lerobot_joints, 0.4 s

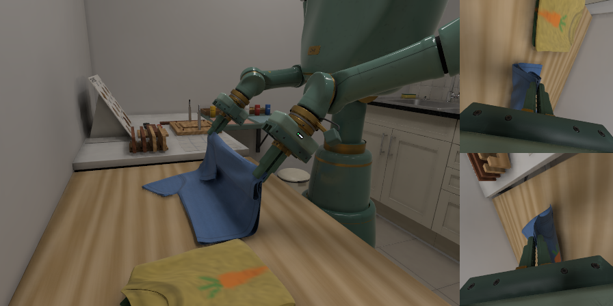R joints -8 -1 -19 94 148 56 96, 405 -129 139, 63 3 -77, -77 -5 -63, 6. L joints 11 44 -60 100 6 -60 4, 387 254 137, 64 4 -77, 77 4 64, 4. Torso joints 581. Base. Camera 600 772 347, -26 -92 -29, -96 27 2
{"right_j1.pos": -8.2, "right_j2.pos": -0.9, "right_j3.pos": -18.6, "right_j4.pos": 94.0, "right_j5.pos": 148.0, "right_j6.pos": 56.5, "right_j7.pos": 95.7, "right_grip.pos": 5, "left_j1.pos": 11.1, "left_j2.pos": 44.0, "left_j3.pos": -59.8, "left_j4.pos": 99.6, "left_j5.pos": 6.4, "left_j6.pos": -59.8, "left_j7.pos": 3.6, "left_grip.pos": 4, "t1.pos": 580.6, "forward.pos": 0.0, "left.pos": 0.0, "turn_left.pos": 0.0}

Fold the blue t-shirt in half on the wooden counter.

{"right_j1.pos": -12.5, "right_j2.pos": -1.4, "right_j3.pos": -17.5, "right_j4.pos": 91.0, "right_j5.pos": 147.8, "right_j6.pos": 47.6, "right_j7.pos": 99.8, "right_grip.pos": 6, "left_j1.pos": 6.7, "left_j2.pos": 42.5, "left_j3.pos": -60.2, "left_j4.pos": 96.8, "left_j5.pos": -1.5, "left_j6.pos": -56.9, "left_j7.pos": 7.4, "left_grip.pos": 0, "t1.pos": 580.7, "forward.pos": 0.0, "left.pos": 0.0, "turn_left.pos": 0.0}
